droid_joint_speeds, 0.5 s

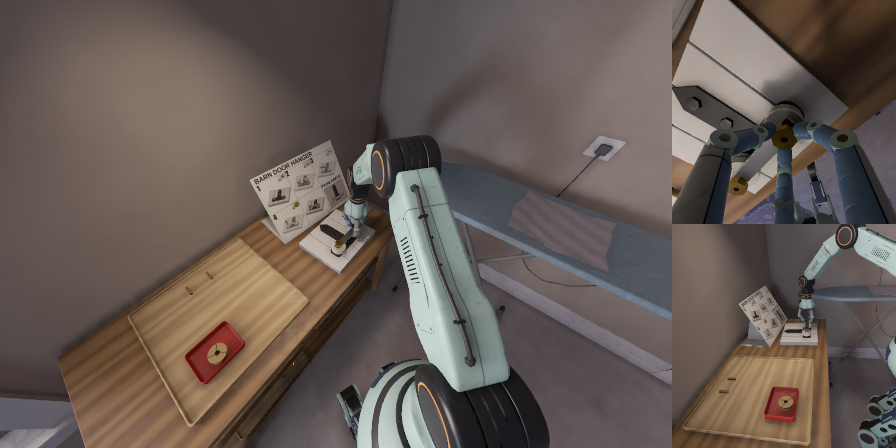R joints 14 51 78 3 44 128, 565 -148 79, 0 0 -100, -81 -59 0, 22, tips 0 -18 146, 17 11 146, -16 10 146. Torso joints 282. Base. Camera 43 177 790, 60 -27 -75, -42 -91 0

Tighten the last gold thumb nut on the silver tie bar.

[0.00, 0.00, 0.00, 0.00, 0.00, 0.12, 0.95, 0.000, 0.000, 0.000, 0.000, 0.000, 0.000, 0.000, 0.000, 0.000, 0.000, 0.000, 0.000, 0.000]
